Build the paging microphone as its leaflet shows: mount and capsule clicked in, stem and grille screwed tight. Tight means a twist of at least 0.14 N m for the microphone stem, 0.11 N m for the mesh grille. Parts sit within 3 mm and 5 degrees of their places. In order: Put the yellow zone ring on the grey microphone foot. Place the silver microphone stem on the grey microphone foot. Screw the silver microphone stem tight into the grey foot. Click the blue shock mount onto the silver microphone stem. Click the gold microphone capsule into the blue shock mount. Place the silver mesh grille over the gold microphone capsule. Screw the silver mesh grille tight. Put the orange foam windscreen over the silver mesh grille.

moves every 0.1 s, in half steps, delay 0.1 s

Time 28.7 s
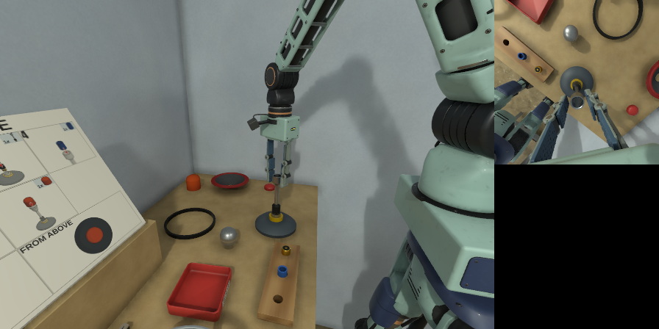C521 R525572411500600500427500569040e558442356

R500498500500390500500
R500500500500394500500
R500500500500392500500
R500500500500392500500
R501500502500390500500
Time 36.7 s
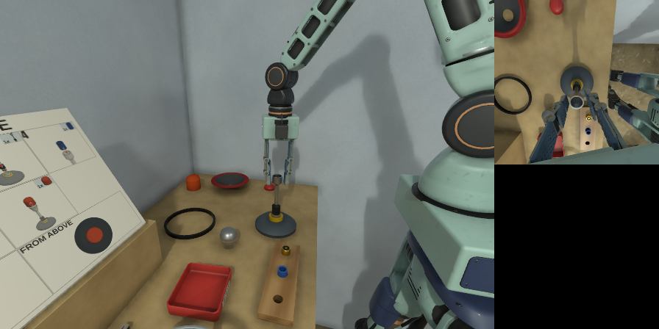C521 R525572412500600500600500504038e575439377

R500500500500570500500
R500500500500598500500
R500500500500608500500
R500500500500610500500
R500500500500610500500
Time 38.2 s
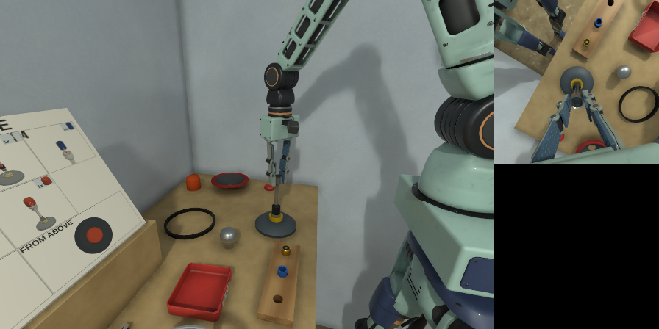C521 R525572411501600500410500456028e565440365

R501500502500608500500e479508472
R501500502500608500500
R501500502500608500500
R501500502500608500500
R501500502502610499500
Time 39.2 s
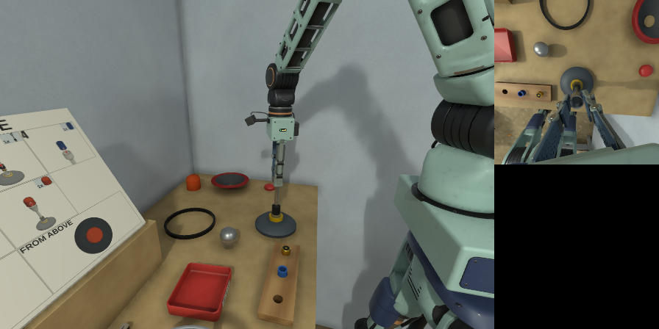C521 R525572412499600500494500600028e553446350

R502500499499560498500
R502500499500532500500
hold
hold
R501500497499480498515
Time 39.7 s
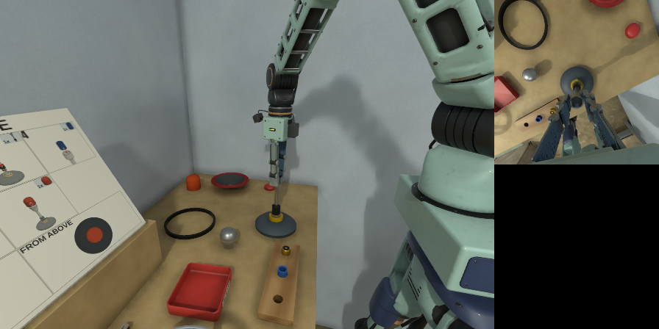C521 R525572412499600500550500587028e548450345

R502500499499458498512
R502500499500428500500
R500500500500402500500
R498500501500394500500
R498500501501392502500
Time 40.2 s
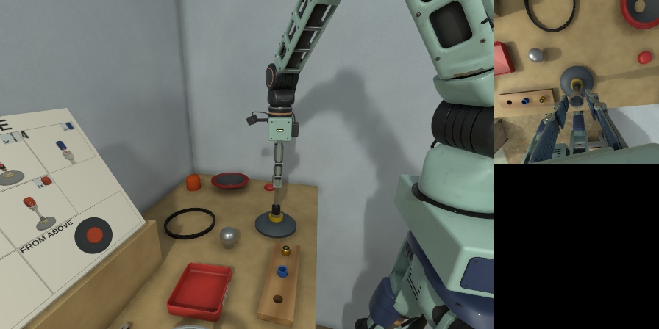C521 R525573411500600500501500600040e552447350

R500498500501394502500
R500498500500392500500
R500500500502390499500
R499500503500392500500
R500500500500392500500
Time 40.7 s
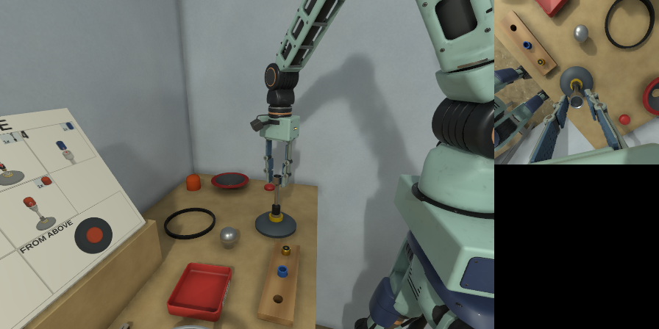C521 R525573412500600500415500553040e560442358

R500500500500392500500
R500500500500390500500
R501498502500392500500
R500500500500392500500
R500500500500390500500
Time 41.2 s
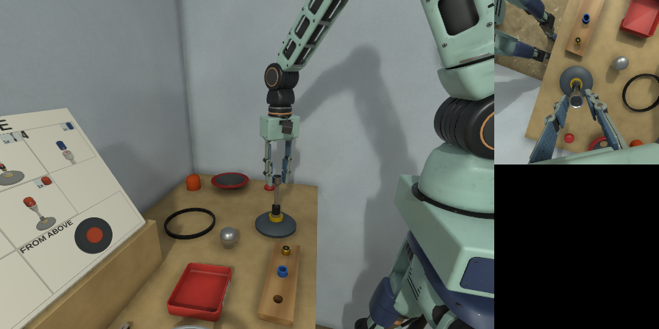C521 R525572412500600500411500455040e565440365

R500500500502390499500
R500500500502392499500
R500500500500390500500
R501500502500390500500
R500500500500392500500
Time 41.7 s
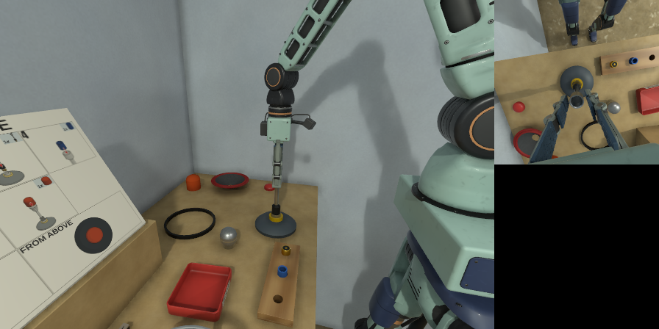C521 R525573412500600500494500400040e569439370

R499500498499392498500
R500500500502394499500e506500510
R501500502500390500500
R500500500500392500500
R500500500500394500500
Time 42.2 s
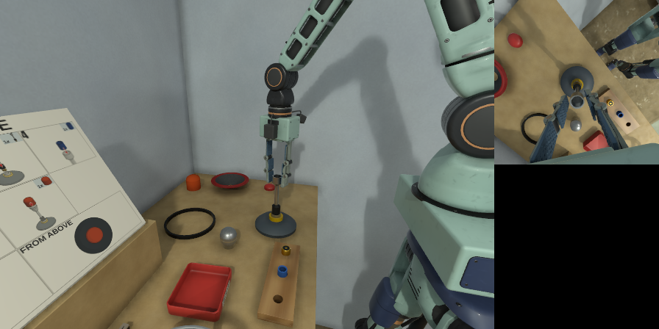C521 R525573412500600500582500443040e572439374

R500500500500412500500
R500500500500440500477
R500500500500486500500
R500500500500530500500
R500500500500568500500
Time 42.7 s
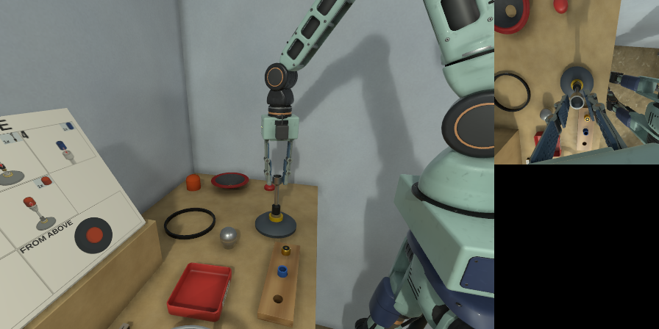C521 R525573412500600500600500503030e574439377

R500500500500596500500
R500500500500606500500
R500500500500606500500
R498500501500608500500
R498500501500606500500
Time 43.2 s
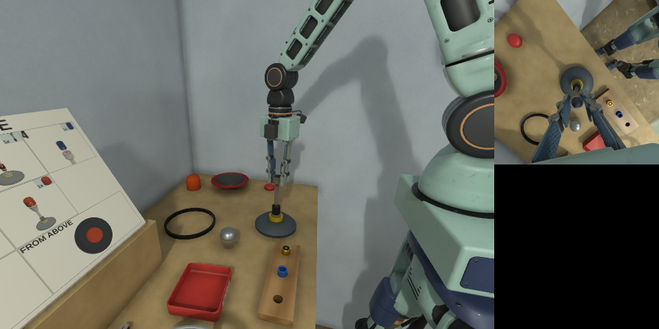C521 R525573412500600500569500427028e572439374

R498502501501606502500
R498502501501606502500
R498502501500606500500e481504477
R498504501500606500500
R496504501500606500500
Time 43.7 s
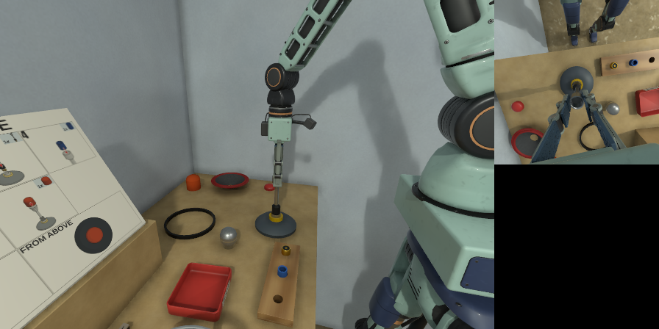C521 R525573411500600500476500403028e568439369

R497504503500604500500
R499506503500606500500
R499506503500608500500
R499506503500608500500
R499506503501606502500
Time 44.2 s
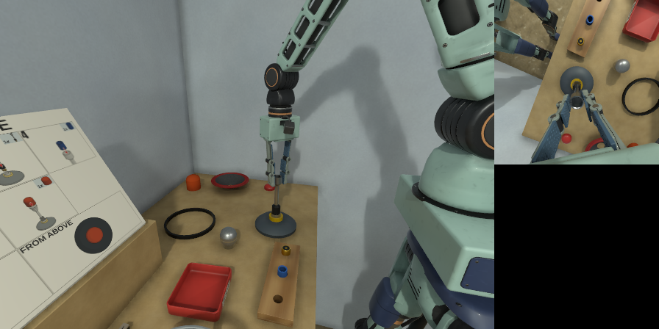C521 R525573411500600500409500459028e564440364

R499506503501606502500
R499506503500604500500
R501506502500606500500e471514470
R501506502500606500500
R501506502500608500500
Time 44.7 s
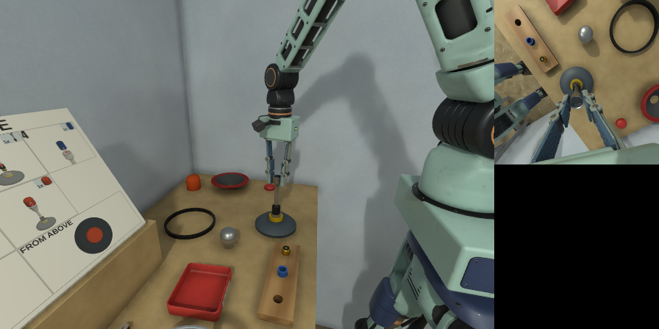C521 R525573411500600499422500563028e558443357

R501506502500604500500
R501506502501592497500
R502506499501580497500
R502506499500562500500
R502506499500550500500
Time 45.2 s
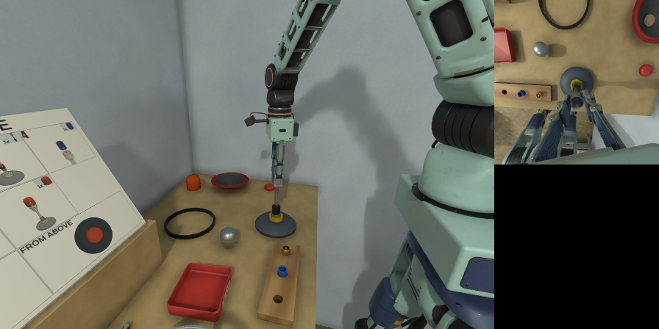C521 R524573412500600500501500600028e552447350

R502506499499542498500
R502504499499532498500
R502504499500518500500
hold
hold
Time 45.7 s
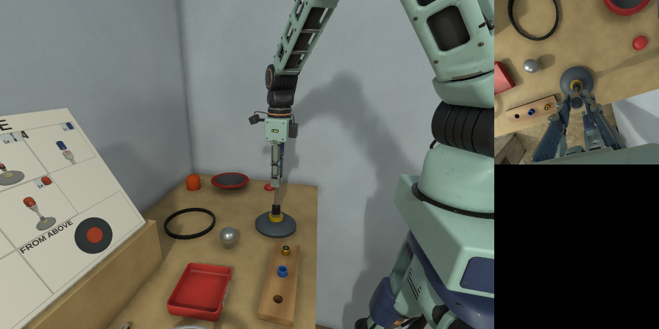C521 R524573412500600500534500594028e549449347

R502504499499502498523
hold
R502504499500500500500
hold
hold
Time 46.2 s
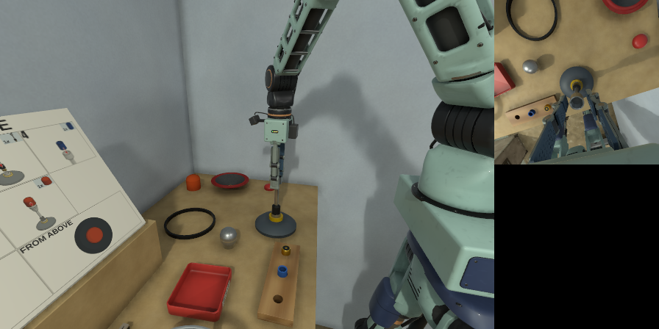C521 R525574412500600500534500594050e549449347

R500500500
hold
hold
R500482500
R499462498500496500500
R495444493501480502500
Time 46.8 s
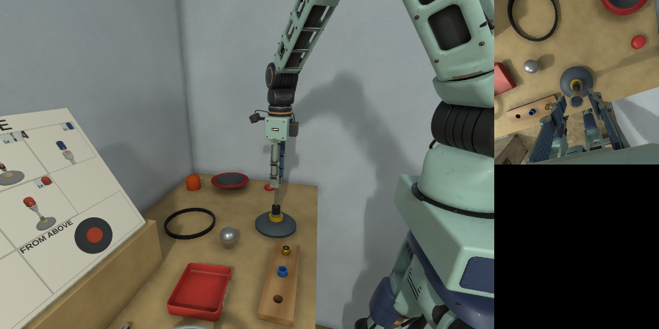C521 R525572412500600500534500594051e550448347

R491438486503458501500
R482454470506436504500
R477480457507420508500
R478500453509414507500
R480508454514414508500
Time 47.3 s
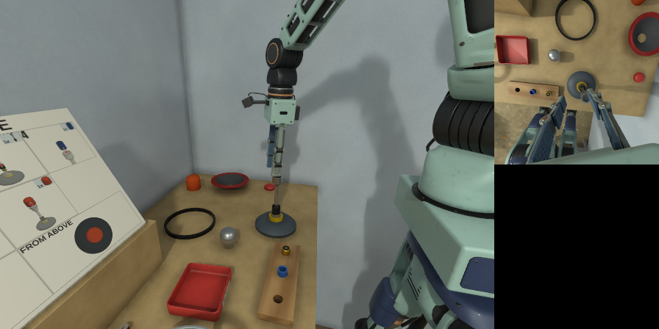C521 R521560405495600503489496599051e565439345

R485514454514416509500
R487518456514414508500
R491520459517412504500
R491520459517414504500
R495520459518414502500
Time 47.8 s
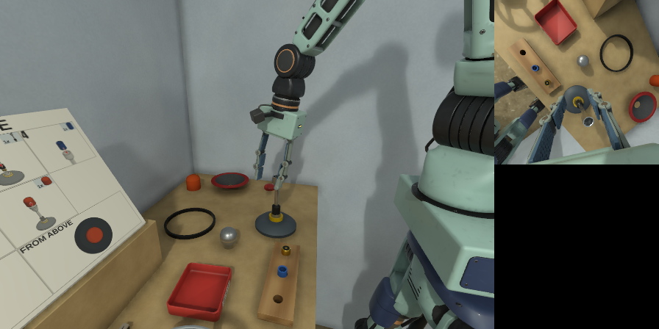C521 R517565392483598509416481550051e578434348

R498522462517414500504
R498524462516414498500
R498522462518414495500
R500524461516412492497
R503526463515414490500
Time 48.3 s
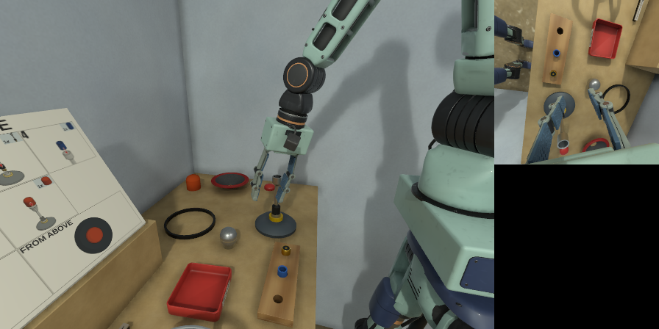C521 R516571382478597508407481469055e580433351

R503526464513414489500
R505528464512412487500
R507528463509412486500
R509530462509414484500
R512532463507414485500
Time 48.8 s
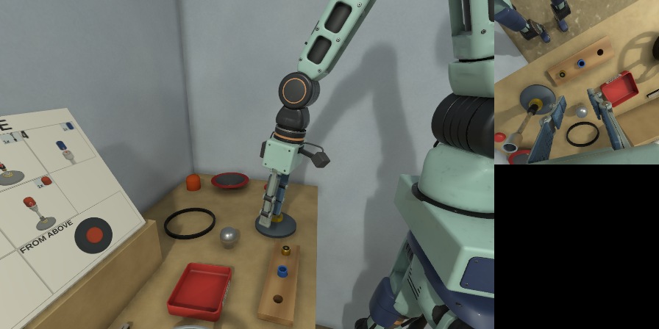C521 R518578372485599503459497409052e574435352

R513534461505412485500
R514538463503414486500
R515544462503414486500e453522501
R516546464500424489500e453524501
R515544471500438494500e459522505
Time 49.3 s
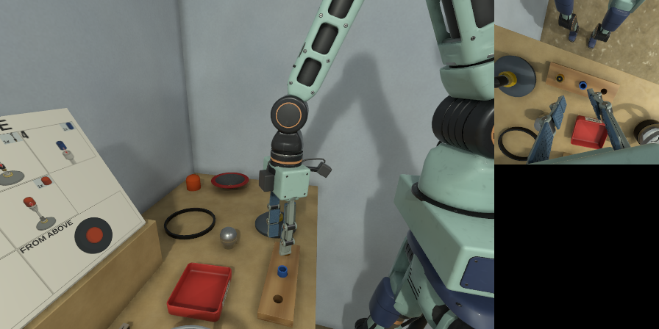C521 R521589361498600500538501408052e563440353

R513536482499462496500
R505526492
R501512497
R500504500
hold
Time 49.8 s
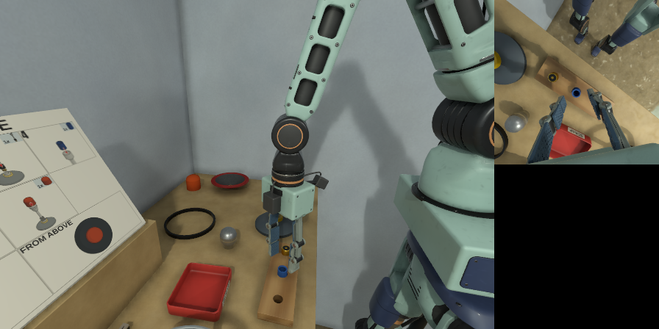C521 R523596358500600499558499419052e555444354

R500500500500500500500
hold
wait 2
R500518500501500502492
R498536501
R498540501
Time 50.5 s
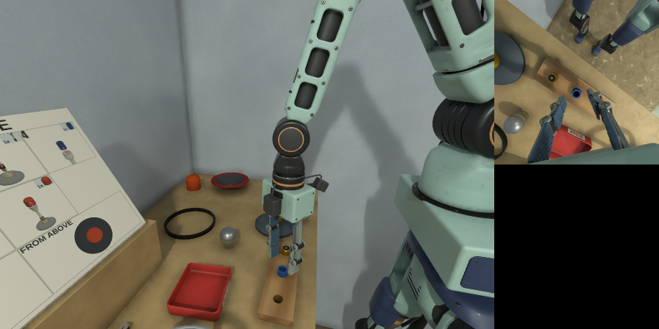C521 R523599358500600500558500419047e554445354

R498532501
R500516500
R500504500
hold
R502500499502500499488
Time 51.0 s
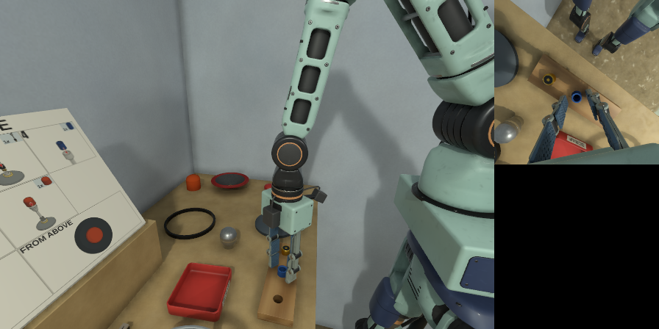C521 R523604358500600500558500419044e548450355

R500500500
hold
hold
R500500500500500500480
hold
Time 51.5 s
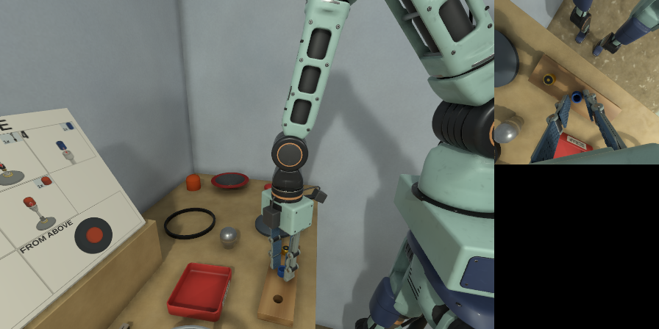C521 R523604358500600501558501419031e547450354

hold
hold
hold
hold
R500486500
R499470503
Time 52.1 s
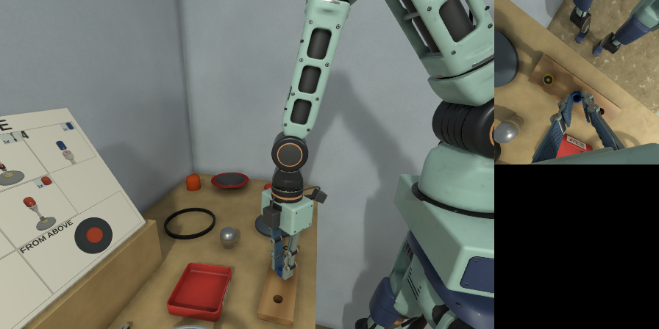C521 R523604358500600501559501419021e547450354

R495448510499502503500
R488432524500508506500
R479422546502514516500
R473418564503520525500
R476416578506524526500
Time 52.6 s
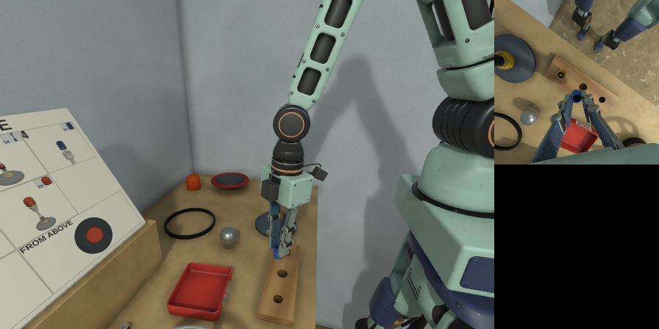C521 R520590363493600501554504416021e562440356

R483420584506526521500
R489422588504526511500
R498426589499526498500
R505428592494526485500
R515434589491526476500
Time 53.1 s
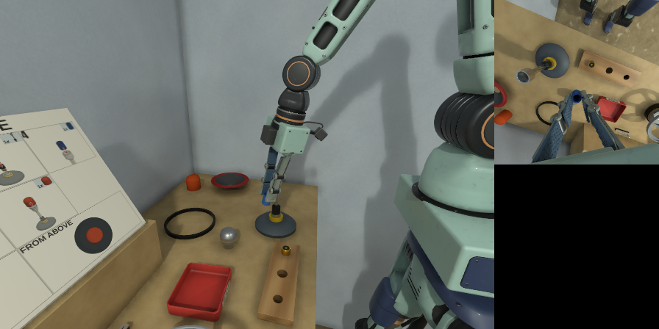C521 R516567386480598507531513406021e583433358

R521446584491526476500
R527458575492524479500
R528476562495520487500
R526494550497516493500
R518508530
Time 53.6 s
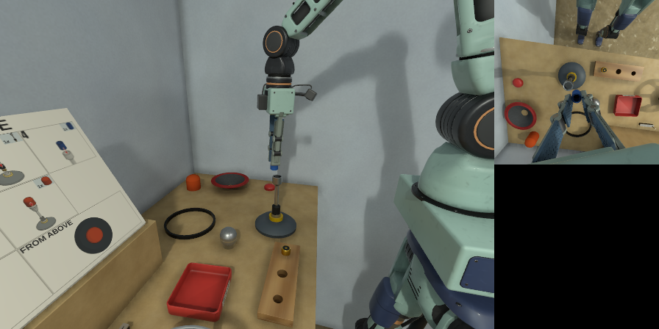C521 R522554407499600501510501401021e581434363

R509516512500504500500
R501512504
hold
R500500500
hold
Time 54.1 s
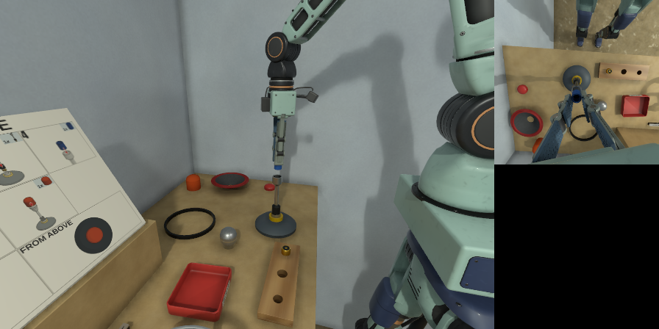C521 R524556411500600500506500400021e579434365

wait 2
R500502500
R499506498499500498500
R499512498
R498512501
R500512500
R500510500
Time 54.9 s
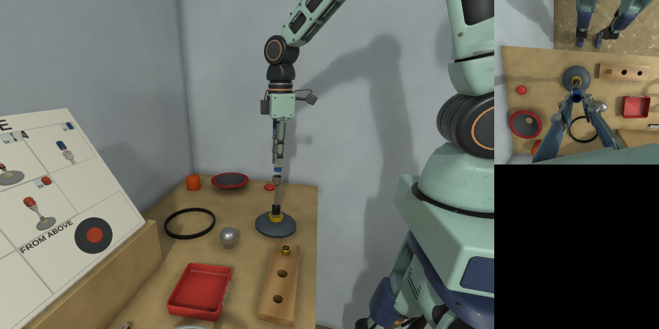C521 R524558411500600500506500400021e577435365

R500510500
R500512500
R500512500
R500510500
R501510502
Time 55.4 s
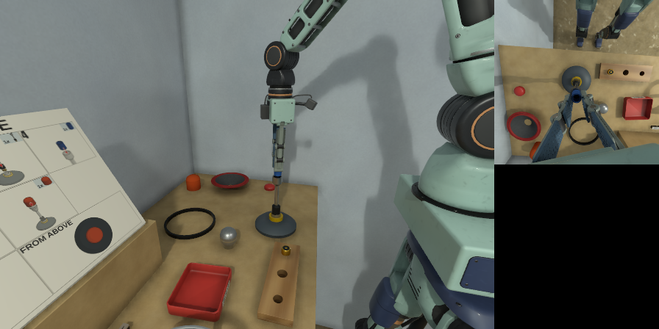C521 R524561411500600500506500400021e575436366

R501512502
R500512500
R499510498
R500510500
R500512500
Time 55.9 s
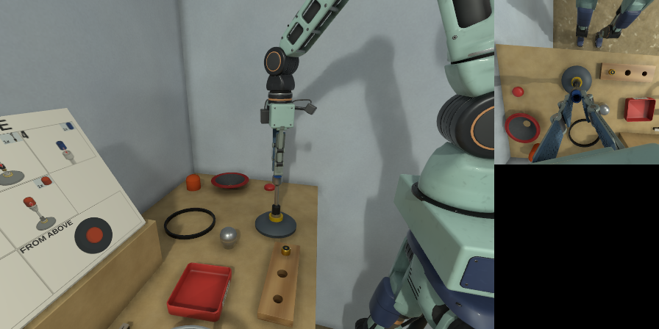C521 R524564411500600500506500400021e574436367

R500512500
R500512500
R500510500
R499512498
R501516497
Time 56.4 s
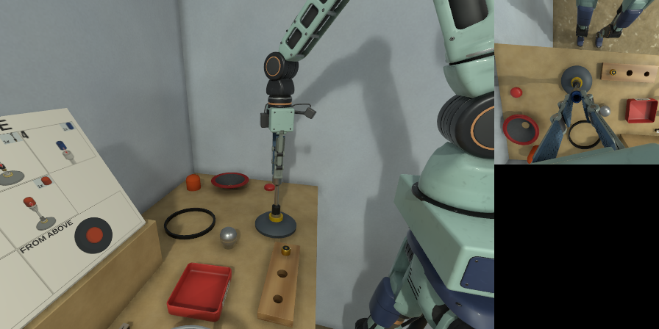C521 R524566411500600500506500400021e572437368

R500500500
R500500500
hold
hold
hold
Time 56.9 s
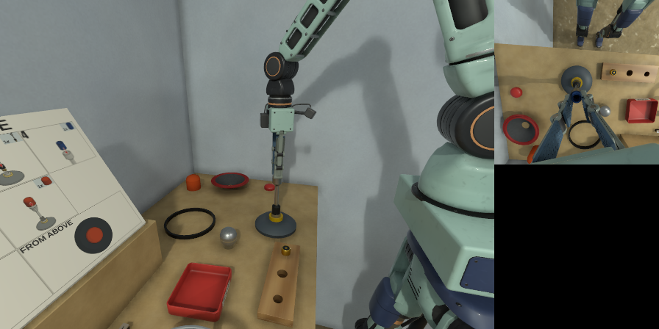C521 R524567411500600500506500400021e572437368

hold
hold
R501498497
hold
hold
R500500500
hold
hold
hold
R500500500500500500523
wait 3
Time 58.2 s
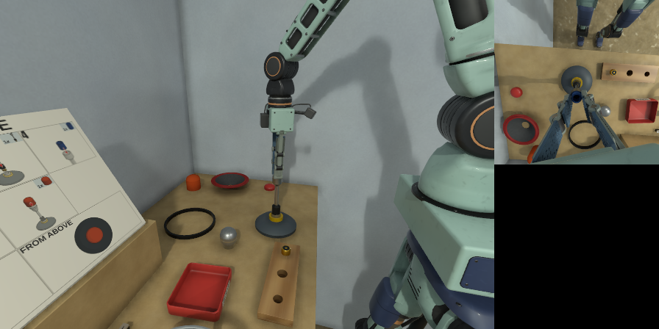C521 R524566411500600500506500400028e572437368

R500500500
hold
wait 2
R499484498
R498468494500500500504
R488464481501498504500
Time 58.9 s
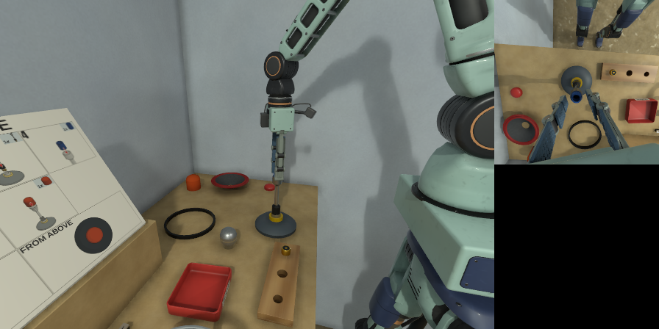C521 R524565411500600500506500400045e573437367

R477474462505496507500
R472496432508494514500
R474518409510494522504
R491540403509496522500
R508558405502502516500
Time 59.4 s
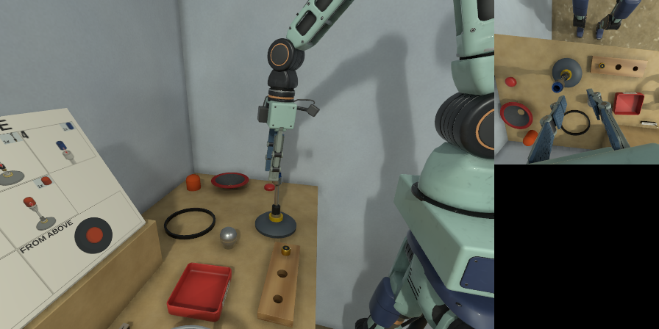C521 R519562397490599506509507401052e582433360

R523574420494508500500
R531584435489510487500
R529586453488510481500
R526582468490510480505
R519572482494510485500
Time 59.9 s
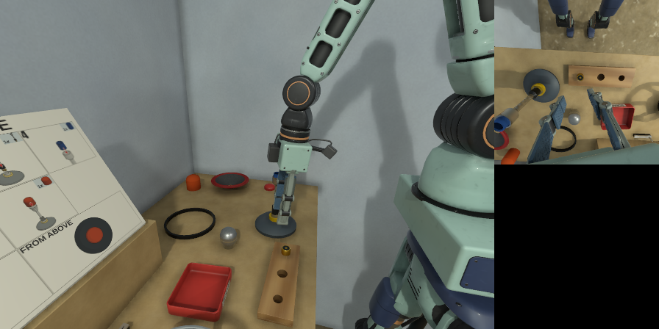C521 R525582377492600503503503400053e572436358

R511558489496508491500
R505540496497504497497
R502526499
R500512500
hold
